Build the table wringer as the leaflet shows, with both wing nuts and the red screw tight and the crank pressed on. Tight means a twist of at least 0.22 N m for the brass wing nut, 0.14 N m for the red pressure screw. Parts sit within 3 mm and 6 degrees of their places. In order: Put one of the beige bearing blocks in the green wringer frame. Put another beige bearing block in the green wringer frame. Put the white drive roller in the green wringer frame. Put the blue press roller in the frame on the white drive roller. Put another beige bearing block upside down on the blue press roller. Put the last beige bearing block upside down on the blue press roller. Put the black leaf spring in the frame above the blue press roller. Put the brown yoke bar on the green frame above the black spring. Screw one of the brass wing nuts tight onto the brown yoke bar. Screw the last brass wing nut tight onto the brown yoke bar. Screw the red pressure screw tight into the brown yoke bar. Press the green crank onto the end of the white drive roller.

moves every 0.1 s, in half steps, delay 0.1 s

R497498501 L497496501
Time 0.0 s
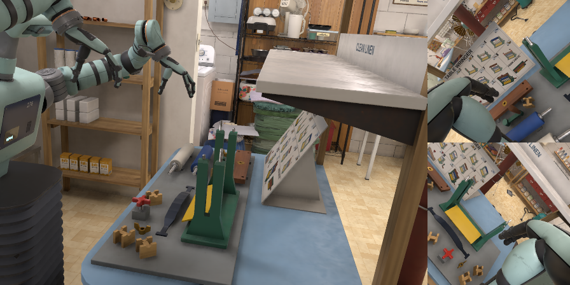C517 R436535460500600500600500493081t513490603i518589604m503589605e385520398 L474555545500600499400500506081t513510603i518411604m503410605e424540610

hold
R497498503504500501500
R494502511511500504500
R494506517517500507500e502508494
R493508523524500510500e500508494 L498498499
R490508532534500513500e501514492
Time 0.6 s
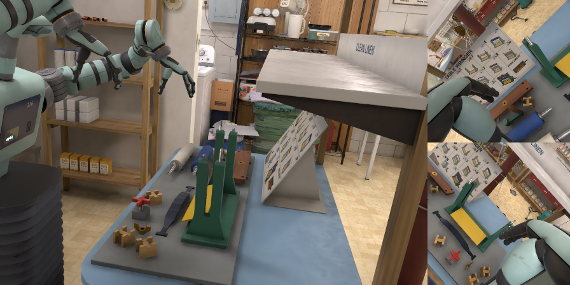C517 R436536462497600507600503493081t513490603i518589604m503589605e385520398 L474555545500600499400500506081t513510603i518411604m503410605e424540610

R485508539543502518500e501518490
R481502546549504524500e498518487
R479494552558506529500e496518486
R476484555568512537500e500524487
R476468555574518543500e497526484
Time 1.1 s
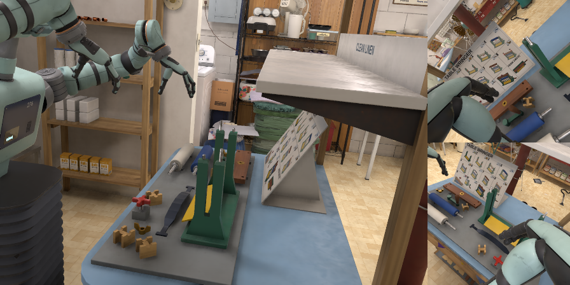C517 R432538473482589542597522496081t513490603i518589604m503590605e384524395 L474555545500600499400500506081t513510603i518411604m503410605e424540610

R480450550582522552500e493526483
R486430544589526562500e491526482
R499414529594530574500e489528482
R518404508597534584500e487526483
R541400484598536593500
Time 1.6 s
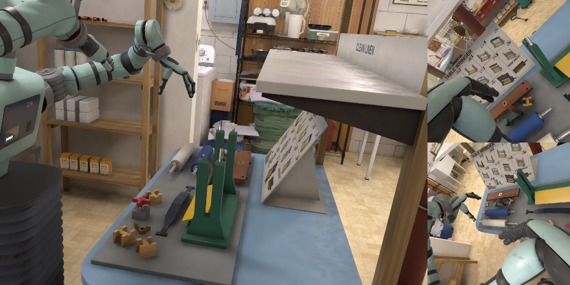C517 R427521490471509595571569515081t513490603i518589604m503590605e382531391 L474555545500600499400500506081t513510603i518411604m503410605e424540610

R562406459602536600500
R581422432604538607500
R597446407605538612500
R603480390604536613500
R603516378604536613500
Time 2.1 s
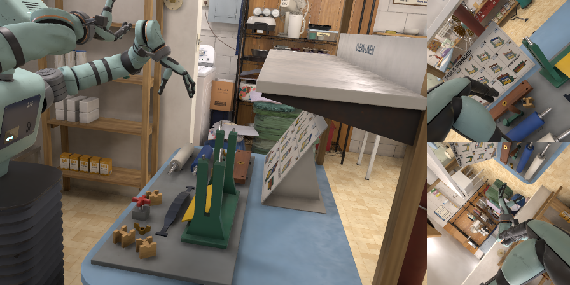C517 R448496474541428556511565575081t513490603i518589604m503590605e377537387 L474555545500600499400500506081t513510603i518411604m503410605e424540610

R593552375605538612500
R575582379602540608500
R553608387597542603500
R528624400593544597500
R504630415586544593500
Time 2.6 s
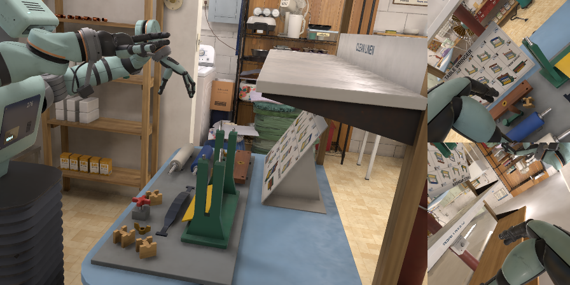C517 R474515438598494480519481596081t513490603i518589604m503590605e370540384 L474555545500600499400500506081t513510603i518411604m503410605e424540610

R484630434579544587500
R466622449571544580500e492506498
R453608462560544574500e495508496
R447592475550540567500e496504499
R444574484542536558500e496502499
